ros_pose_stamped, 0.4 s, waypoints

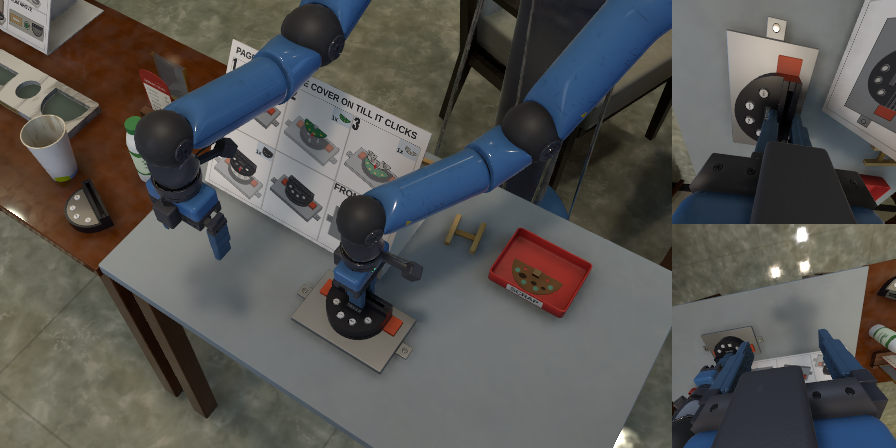R 722 -233 1042, 0 0 -100, 0 -100 0, 94. L 584 -17 858, 0 0 -100, -100 1 0, 20. Camera 1107 329 1995, -45 -34 -83, -57 82 -3
right_pose: {position: {x: 0.7223, y: -0.2333, z: 1.0418}, orientation: {x: 1.000, y: 0.000, z: 0.000, w: 0.000}}
right_gripper: {position: 0.0940}
left_pose: {position: {x: 0.5837, y: -0.0175, z: 0.8583}, orientation: {x: -0.705, y: 0.709, z: 0.001, w: 0.001}}
left_gripper: {position: 0.0197}

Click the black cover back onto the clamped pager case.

right_pose: {position: {x: 0.7234, y: -0.2330, z: 1.0406}, orientation: {x: 1.000, y: 0.000, z: 0.000, w: 0.000}}
left_pose: {position: {x: 0.5824, y: -0.0173, z: 0.8479}, orientation: {x: -0.705, y: 0.709, z: 0.001, w: 0.000}}
left_gripper: {position: 0.0001}
